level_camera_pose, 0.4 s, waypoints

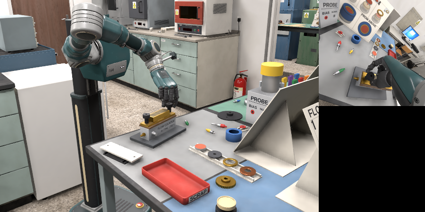R 28 412 1154, 0 100 0, 56 0 -83, 3, tips 0 34 125, 30 61 126, 6 44 70, -10 41 63, -21 40 56. Base. Camera 524, -1 34 94, 100 2 0
R507603539500600500556500417003t500500500i500500500m500500500r500500500l500500500 B500500500

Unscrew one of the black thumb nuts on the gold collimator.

R507603539500600500556500417016t513490500i487509500r500500499
